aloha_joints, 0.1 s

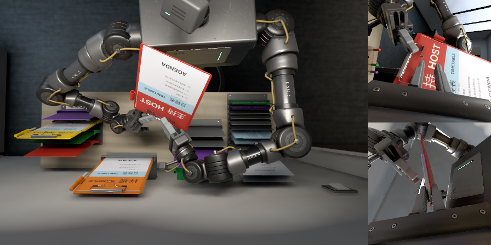R joints 38 63 -88 124 38 58 22, 324 -184 1191, -9 77 63, -72 38 -57, 12. L joints 98 5 -91 87 -30 63 -46, 358 -135 1259, -80 -50 -34, -46 14 87, 22. Torso joints 830. Base. Camera 391 -56 2106, -4 -1 -100, 6 100 -1
[1.703, 0.086, -1.593, 1.519, -0.520, 1.107, -0.798, 0.20, 0.667, 1.101, -1.542, 2.160, 0.663, 1.018, 0.390, 0.11, 0.830, 0.000, 0.000, 0.000]

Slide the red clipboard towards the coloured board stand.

[1.570, 0.218, -1.460, 1.626, -0.541, 1.054, -0.460, 0.20, 0.663, 1.099, -1.541, 2.162, 0.669, 1.017, 0.394, 0.00, 0.831, 0.000, 0.000, 0.000]
